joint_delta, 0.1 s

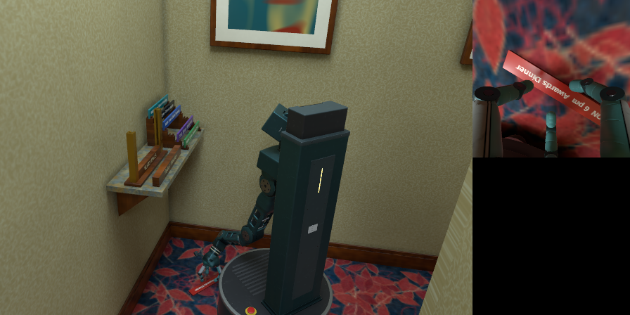R joints -8 13 48 52 -72 66, 381 147 48, -2 15 -99, 16 -97 -16, 67, tips 0 -42 149, 36 21 149, -36 21 149. Torso joints 115. Base. Camera -1032 936 1529, 76 -50 -42, -53 -85 5

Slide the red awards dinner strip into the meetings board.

R501494518497492509499t500500500i500500500m500500500 T480 B500500500
